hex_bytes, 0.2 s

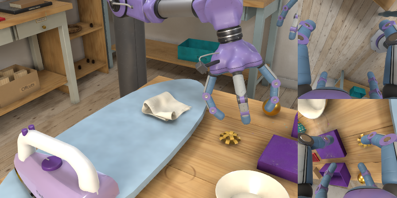R 229 432 715, 21 94 -25, 20 21 96, 99, tips 0 -60 179, 59 0 179, 0 59 179, -59 0 179. L 562 358 1144, 0 100 0, -76 0 -65, 195, tips 0 110 179, 110 0 179, 0 -110 179, -110 0 179. Camera 551, -2 48 88, 100 4 0

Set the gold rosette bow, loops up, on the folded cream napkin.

8248468FB80B7F276A7DC8008008008008008008008008008008008007FF7FF800800800800000800800800800800800800800800800800800
